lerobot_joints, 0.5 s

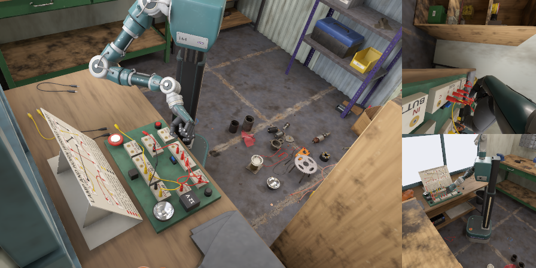R joints 32 32 -74 124 -8 -57 -12, 449 69 883, 80 -9 -59, 11 99 0, 9, tips 18 30 107, 18 64 108, 6 43 74, -10 40 66, -21 39 60. Torso joints 724. Base. Camera 1211 182 1791, -67 -3 -74, -19 97 14
{"j1.pos": 31.7, "j2.pos": 31.9, "j3.pos": -74.1, "j4.pos": 124.0, "j5.pos": -7.6, "j6.pos": -56.6, "j7.pos": -11.6, "grip.pos": 9, "thumb_x.pos": 18.0, "thumb_y.pos": 29.8, "thumb_z.pos": 106.5, "index_x.pos": 17.8, "index_y.pos": 64.5, "index_z.pos": 107.8, "middle_x.pos": 5.9, "middle_y.pos": 43.3, "middle_z.pos": 73.8, "ring_x.pos": -10.2, "ring_y.pos": 39.8, "ring_z.pos": 65.7, "little_x.pos": -21.0, "little_y.pos": 38.6, "little_z.pos": 60.0, "t1.pos": 723.8, "forward.pos": 0.0, "left.pos": 0.0, "turn_left.pos": 0.0}

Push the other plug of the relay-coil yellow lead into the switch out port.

{"j1.pos": 29.1, "j2.pos": 33.8, "j3.pos": -65.2, "j4.pos": 127.5, "j5.pos": 7.6, "j6.pos": -57.1, "j7.pos": -22.7, "grip.pos": 10, "thumb_x.pos": 18.0, "thumb_y.pos": 29.9, "thumb_z.pos": 106.5, "index_x.pos": 17.1, "index_y.pos": 64.2, "index_z.pos": 107.7, "middle_x.pos": 5.7, "middle_y.pos": 43.8, "middle_z.pos": 73.9, "ring_x.pos": -10.3, "ring_y.pos": 40.0, "ring_z.pos": 65.4, "little_x.pos": -20.8, "little_y.pos": 38.6, "little_z.pos": 60.0, "t1.pos": 724.4, "forward.pos": 0.1, "left.pos": 0.0, "turn_left.pos": 0.0}
